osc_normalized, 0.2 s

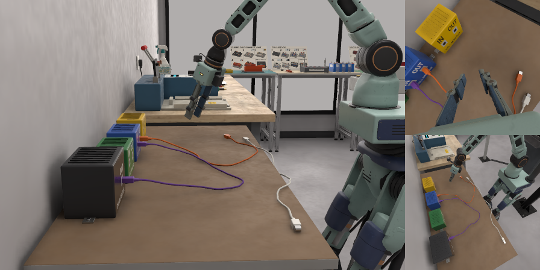R 580 -203 983, 34 -25 -91, -61 -79 -1, 40. Base. Camera 607 1280 1244, -4 -97 -23, -100 4 0

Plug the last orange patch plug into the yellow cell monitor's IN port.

[-0.188, -0.137, 0.003, -0.006, -0.004, -0.219, 0.42, 0.000, 0.000, 0.000]
